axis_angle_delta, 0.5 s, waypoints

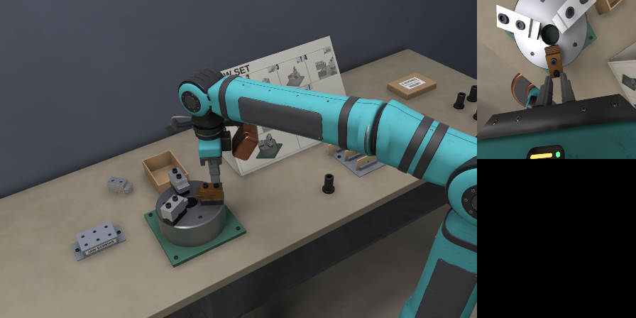R 559 72 167, 0 0 -100, 69 -73 0, 16. Camera -68 611 858, 56 -55 -62, -74 -67 -7

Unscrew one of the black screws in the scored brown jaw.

position: 0.0 0.1 -2.2; rotation: 0.01 0.19 0.98 0.1
